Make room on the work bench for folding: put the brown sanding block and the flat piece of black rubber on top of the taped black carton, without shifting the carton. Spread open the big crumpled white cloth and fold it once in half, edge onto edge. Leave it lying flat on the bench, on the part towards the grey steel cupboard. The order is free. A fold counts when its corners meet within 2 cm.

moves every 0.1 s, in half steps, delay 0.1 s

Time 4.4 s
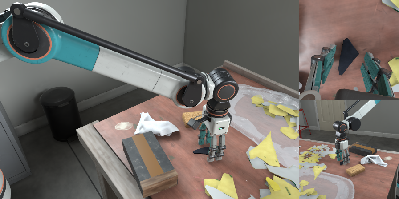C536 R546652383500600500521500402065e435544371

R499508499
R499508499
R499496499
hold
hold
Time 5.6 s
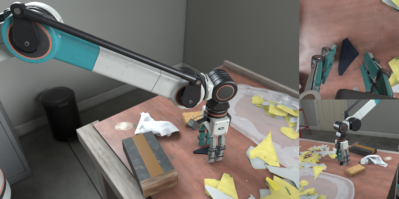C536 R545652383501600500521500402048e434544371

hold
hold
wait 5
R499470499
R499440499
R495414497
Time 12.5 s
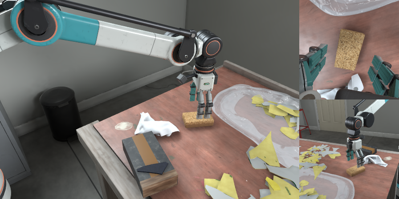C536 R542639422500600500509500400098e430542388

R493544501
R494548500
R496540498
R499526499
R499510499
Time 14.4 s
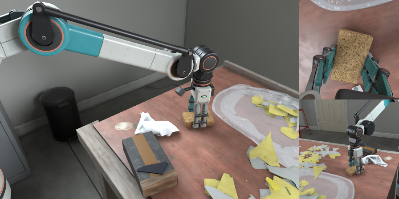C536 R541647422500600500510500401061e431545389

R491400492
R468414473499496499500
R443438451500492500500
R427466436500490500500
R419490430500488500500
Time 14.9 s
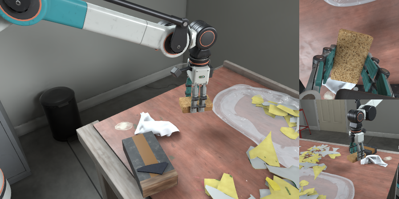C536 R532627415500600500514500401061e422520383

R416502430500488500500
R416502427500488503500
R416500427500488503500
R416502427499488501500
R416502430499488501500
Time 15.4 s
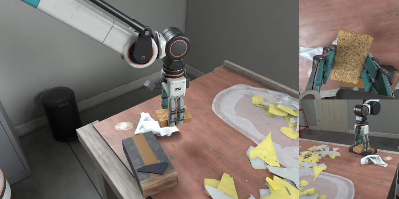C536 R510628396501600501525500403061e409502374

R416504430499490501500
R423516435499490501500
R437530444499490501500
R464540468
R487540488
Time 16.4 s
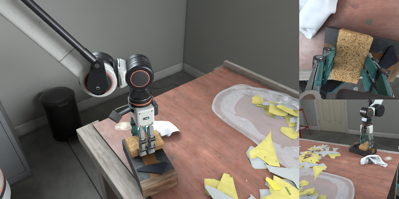C536 R490638379500600499535499406061e406497368

R499502499
R499506499
R499508499
R499508499
R499496499
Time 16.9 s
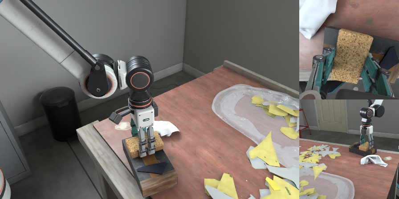C536 R490639379500600500535500406061e407498368

hold
hold
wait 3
R497496500500500500524
hold
R499496499
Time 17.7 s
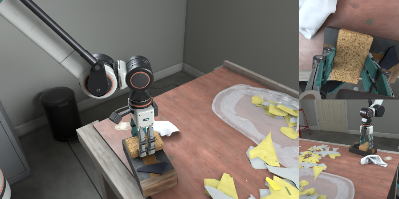C536 R490639379500600499535499406063e407498369

hold
hold
hold
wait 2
R499486499
R497460500
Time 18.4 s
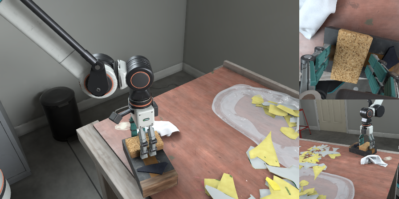C536 R490638379500600499535499406085e406498368

R496442514501500499497
R497444548
R497458581500502500494
R497480602
R497494607500502500497
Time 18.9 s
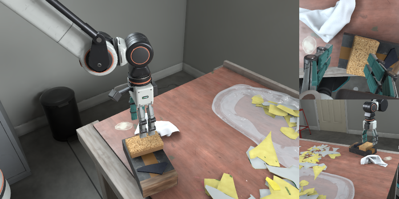C536 R490626395500600499534499406079e400493374

R498500609503504500500
R497498607503504500496
R497498607
R497502607501502499497
R497510602
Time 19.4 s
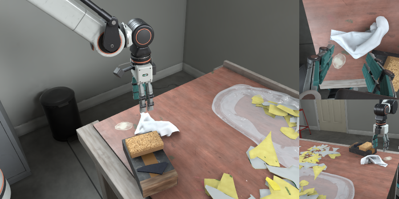C536 R489627425500600500531500405070e401498388

R497522583
R497534545
R498534510
R497516497
hold
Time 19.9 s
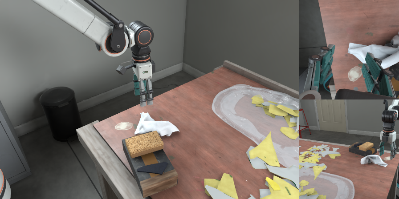C536 R489635437500600500531500405070e404504394

hold
hold
R500506497500500500483
R500514497497498500460
R500524500497496500460
R499536501497496500460
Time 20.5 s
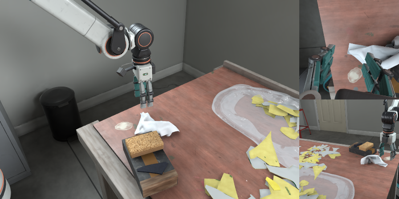C536 R489637437500600499532499405059e406506395

R499552499497498500477
R499562499
R499550499
R499528499501500499494
R499510496
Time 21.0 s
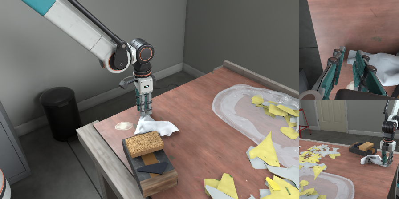C536 R489652437500600498533498406023e411514398

R500502492500500500480
R502504487
R502504487
R502502490
R500502494
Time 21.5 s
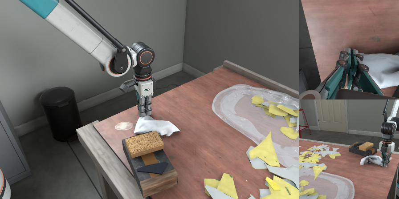C536 R490652435500600498533498406002e412514398

hold
hold
R501476499
R503446500
R501416501
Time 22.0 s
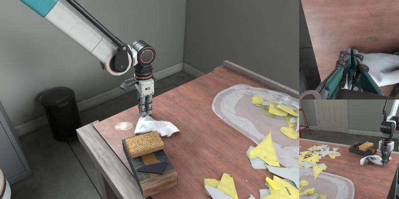C536 R491647435500600498533498406002e410511396

R501398501
R505390503
R509390508
R515390511501492499500
R519392515501482499500
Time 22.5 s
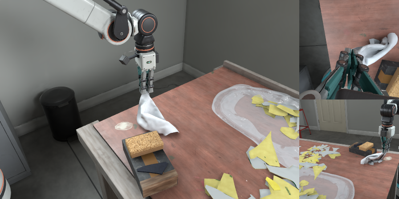C536 R493619437500600498535498406002e400499392

R523394517503478500500
R527396519503476500500
R527400519501478499500
R524408518501478499500
R518428514501482499500
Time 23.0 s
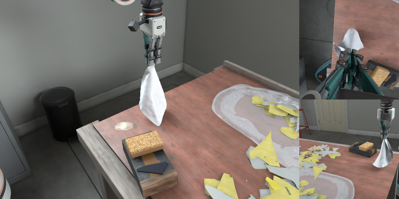C536 R501592442500600499554499416002e397495390

R511452509503488500500
R504474504
hold
hold
hold
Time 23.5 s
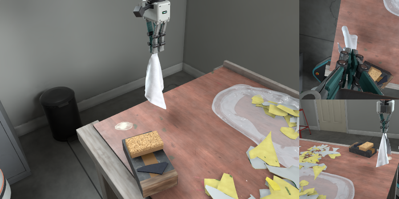C536 R503586443500600500558500419002e397495390

hold
hold
hold
hold
R508514485
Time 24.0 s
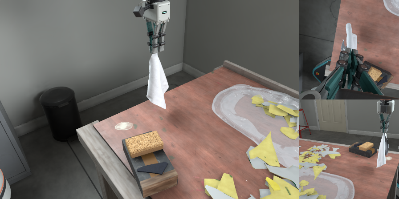C536 R503586443500600500558500419002e397495390

R519536470
R528556456500500500500
R534566448
R537570446
R537572443
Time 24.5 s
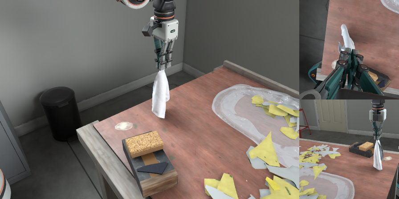C536 R511602432500600500558500419002e405501388

R537574443
R537574443
R539572441
R539570441
R540568440
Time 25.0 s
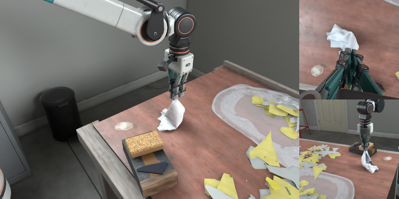C536 R522624416500600500558500419002e417513384

R542568439
R542566439
R542564439
R540560440
R537554443
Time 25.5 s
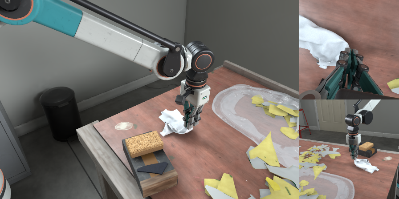C536 R534643399500600500558500419002e428529378

R528540456
R517526471
R506510486
hold
hold
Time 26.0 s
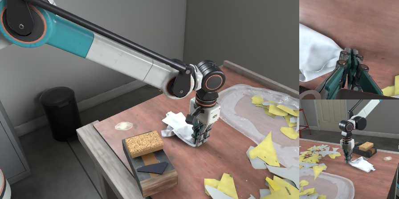C536 R539650393500600500558500419002e431537375

hold
R499498499500500500518
hold
hold
hold
R497486500
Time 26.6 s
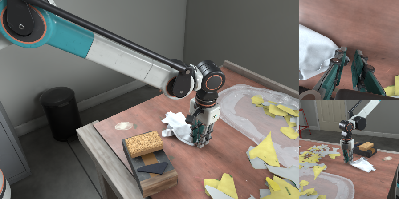C536 R539650392500600500558500419020e432537375

R497462500
R491442502500500500512
R477432507
R459434515500500500530
R442444522
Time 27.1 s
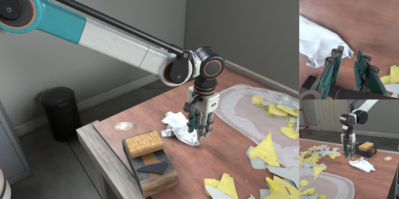C536 R534636395500600500558500419043e426525376

R432454526500500500540
R426458528500500500528
R428462527500500500539
R430464527
R439468522500500500523
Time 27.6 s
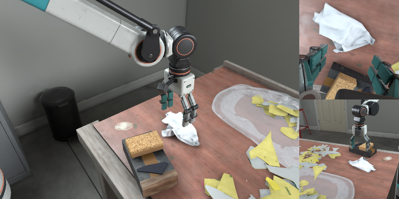C536 R515625402501600500558499419109e413506378

R455474516
R474482510
R487492503
hold
hold
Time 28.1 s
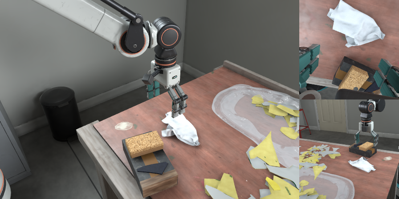C536 R509622405501600500558499419120e408501379

R499500499501508501495
R500504500500516500486
R503508500500526500500
R501510501501532499479
R503510500501536499500
R503510500501536499489
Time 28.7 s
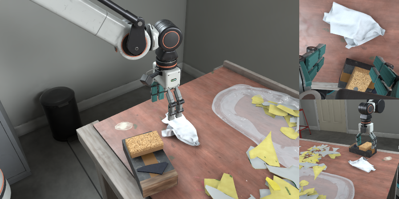C536 R509625406501600500539500408096e410503379

R501510501501536499500
R501512501501536499488
R503512503503536500500
R504512502501538501489
R503510500500538500500
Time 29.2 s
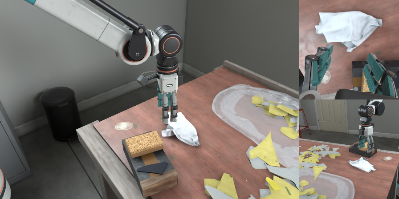C536 R511629406501600501504501400074e412506380

R501510501501536499489
R501510501501536499500
R503512500501536499489
R501512501501536499500
R501510501503536500489
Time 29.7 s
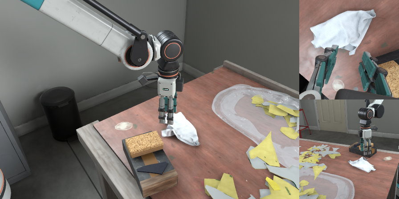C536 R512633407502600501469502405049e414508380

R501510501503536500500
R503512500501536499489
R501512501500536500500
R501510501501538501489
R501510501503538500500
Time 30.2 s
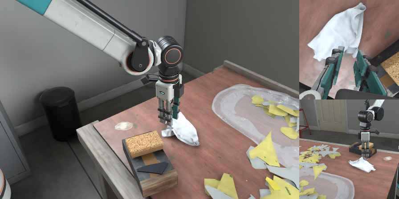C536 R513637408503600502438503422027e416511381

R501510499501536499490
R500514500501534499500
R501522501503530500500
R501542501503518500500
R503560500500506500500
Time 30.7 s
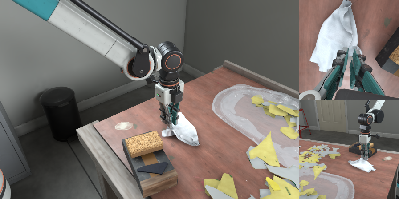C536 R514643408503600503417504445012e419515382

R500552500
R500530500500500500517
R504510502
R512506508500500503533
R515506511
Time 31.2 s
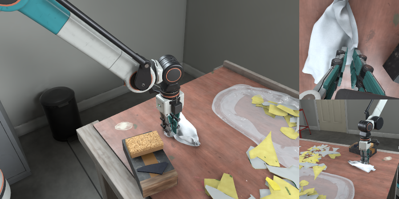C536 R515652409503600502416504446031e422521383

R515504511499498501520
R515504511
R515504511501500499521
R515506511
R515506511501500499522
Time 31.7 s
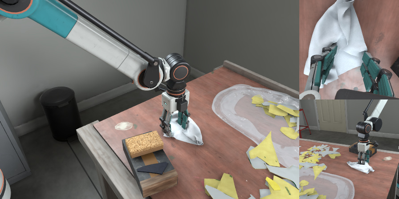C536 R519653412502600501416502446077e424526385

R515508511
R515510511501500499521
R514512509
R514512509
R508506506
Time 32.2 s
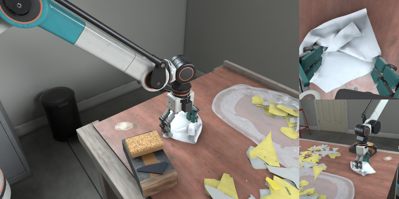C536 R524656415501600501416501446113e427532386

hold
hold
R500502500503498497496
R500492500
R500468500
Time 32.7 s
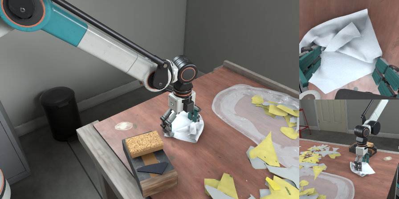C536 R524656415501600501416501446113e427532386

R496440504
R489416512
R483408526500500500506
R476412540
R473418548500500500508
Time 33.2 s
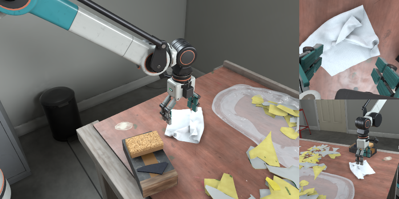C536 R522638420501600502416502446114e420519387

R472422547
R475432538500500500500
R483452529
R491470516
R495486507
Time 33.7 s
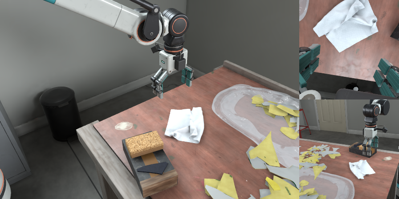C536 R517621430501600501416502446119e413511390

hold
R499498499500500500500
hold
R500500497500504500487
R506510495500508500500
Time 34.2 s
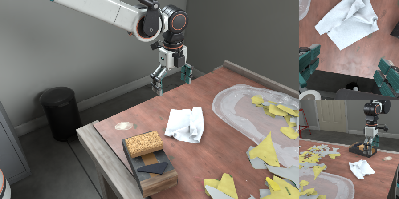C536 R517621431501600501416502446119e413511390

R516522491500514500462
R525532489501522499500
R528538489500526497460
R528540486500526497466
R528540486500528497460
